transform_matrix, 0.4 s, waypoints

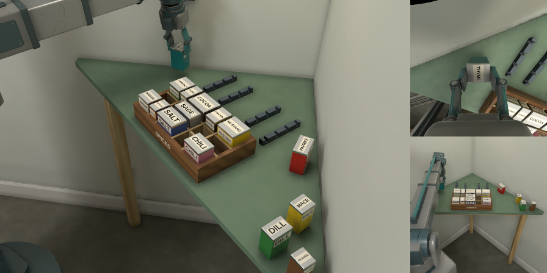R 550 524 106, 5 17 -98, 95 -33 -1, 44. Camera 782 -543 711, -11 74 -66, 99 14 0
matrix: 0.321 0.945 0.052 0.550 0.930 -0.326 0.170 0.524 0.177 -0.006 -0.984 0.106; gripper: 0.044

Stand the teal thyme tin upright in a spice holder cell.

matrix: 0.418 0.906 0.071 0.554 0.891 -0.424 0.164 0.481 0.179 -0.006 -0.984 0.159; gripper: 0.035
